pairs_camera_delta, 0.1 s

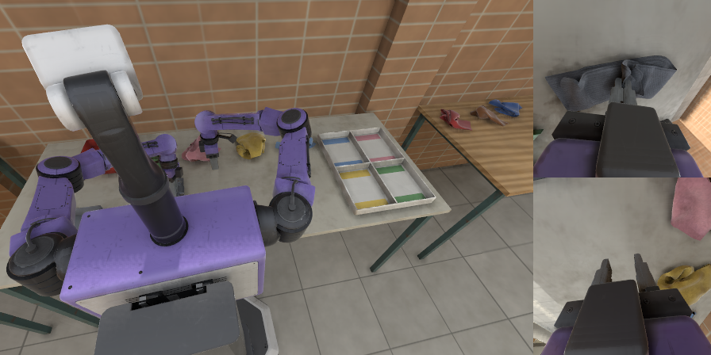R -220 -64 1040, -3 65 76, -20 -75 63, 43. L -389 63 1029, -4 89 46, -1 46 -89, 4. Base. Camera 1667, 3 -65 -76

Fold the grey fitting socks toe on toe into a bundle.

L: position x=-2 y=-1 z=+0 grip=-1 | base forward=+0 left=+0 turn_left=+0.0
